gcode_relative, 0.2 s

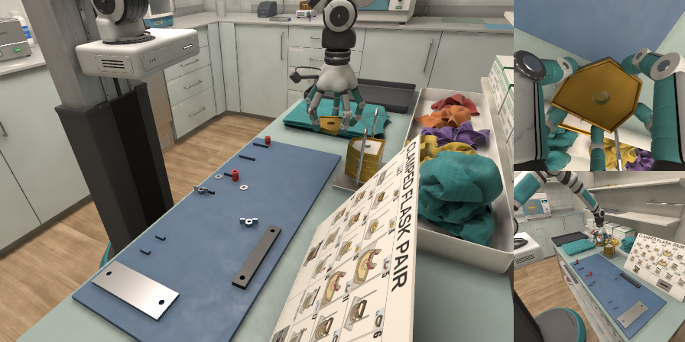R 654 6 161, 2 -2 -100, 61 80 0, 85, tips 0 -50 146, 49 -16 146, 31 41 146, -32 38 146, -49 -13 146. Base. Camera 739 -759 496, -31 78 -54, 94 35 -4

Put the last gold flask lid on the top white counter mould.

G91 G1 X47.7 Y4.5 Z-9.8 A-0.2 B0.0 C7.2 S69.3
